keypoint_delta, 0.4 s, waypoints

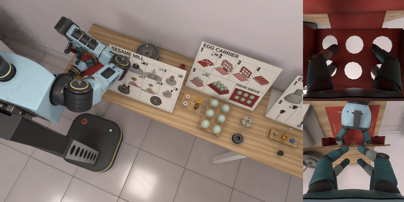R -378 1045 675, 7 99 15, -91 0 41, 19, tips 19 -18 131, 19 17 131, -19 17 131, -19 -18 131. L -363 1144 703, 50 9 86, -87 -1 50, 72, tips 21 44 131, 19 -44 132, -19 -41 131, -19 36 131. Base. Camera 1235, 0 95 33, 100 0 0

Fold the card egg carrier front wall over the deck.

R498512496503500500495500504t500500501i500504501m500500500r500500500 L501497500522502486477500512t498477498i500537492m500535494r500476497 B500500500
